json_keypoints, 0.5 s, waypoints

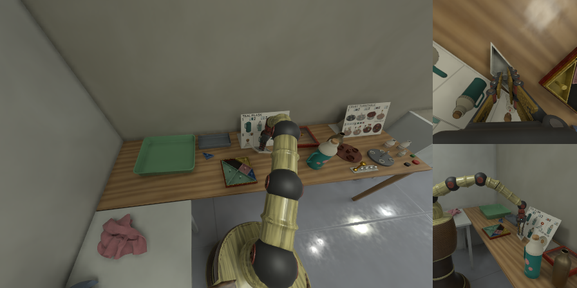R 714 -385 854, 1 0 -100, -59 81 0, 13. Base. Camera 58 167 1780, 64 -15 -75, -23 -97 0
{"arm": {"points": [713.6, -384.8, 973.9, 723.8, -398.1, 854.0, 704.6, -371.7, 853.9]}, "base": [0.0, 0.0, 0.000]}

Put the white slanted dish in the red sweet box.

{"arm": {"points": [714.6, -384.9, 989.5, 720.8, -393.0, 869.5, 709.1, -376.8, 869.5]}}
